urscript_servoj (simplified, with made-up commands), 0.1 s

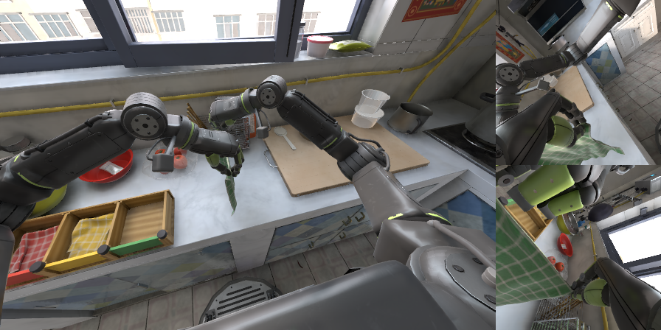R joints 65 32 -49 96 76 -60 -40, 576 -51 266, 50 16 -85, 10 97 24, 0, tips 14 42 126, 24 47 125, 7 50 126, -10 43 56, -22 42 51. L joints 82 29 -71 112 95 -62 -8, 379 -49 264, 0 -14 -99, -3 99 -14, 0, tips 15 -42 123, 23 -54 125, 7 -54 125, -10 -43 56, -22 -42 51. Torso joints 412. Base. Head -15 48. Camera 100 -21 599, 64 -17 -74, -26 -97 0
right: servoj([1.1419, 0.5657, -0.8567, 1.6668, 1.3220, -1.0479, -0.6979])
right: rq_move(255)
right: set_thumb([0.014, 0.042, 0.126])
right: set_index([0.024, 0.047, 0.125])
right: set_middle([0.007, 0.050, 0.126])
right: set_ring([-0.010, 0.043, 0.056])
right: set_little([-0.022, 0.042, 0.051])
left: servoj([1.4360, 0.5092, -1.2321, 1.9475, 1.6580, -1.0825, -0.1311])
left: rq_move(255)
left: set_thumb([0.015, -0.042, 0.123])
left: set_index([0.023, -0.054, 0.125])
left: set_middle([0.007, -0.054, 0.125])
left: set_ring([-0.010, -0.043, 0.056])
left: set_little([-0.022, -0.042, 0.051])
set_torso([0.412])
set_base([0.000, 0.000, 0.0000])
set_head([-0.2621, 0.8373])

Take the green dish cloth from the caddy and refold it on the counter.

right: servoj([1.1594, 0.5230, -0.8984, 1.6645, 1.2752, -1.0269, -0.6443])
right: set_thumb([0.018, 0.069, 0.115])
right: set_index([0.020, 0.038, 0.120])
right: set_middle([0.005, 0.038, 0.120])
right: set_little([-0.021, 0.041, 0.051])
left: servoj([1.4169, 0.5818, -1.2123, 1.9836, 1.6916, -1.0953, -0.1729])
left: set_thumb([0.017, -0.058, 0.116])
left: set_index([0.022, -0.047, 0.122])
left: set_middle([0.006, -0.045, 0.121])
left: set_ring([-0.010, -0.043, 0.055])
left: set_little([-0.021, -0.041, 0.051])
set_base([0.000, 0.000, 0.0001])
set_head([-0.2642, 0.8367])
